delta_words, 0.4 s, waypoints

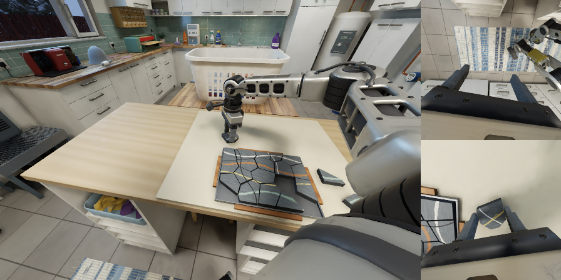R 82 374 481, 0 100 0, -22 0 98, 58. L -420 296 -35, 0 100 1, 93 0 -36, 92. Base. Head -29 40. Camera 411, 0 64 77, 100 0 0

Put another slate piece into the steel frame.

R left 2 up 24 near 6 cw 1 close 11 L cw 1 B500500500
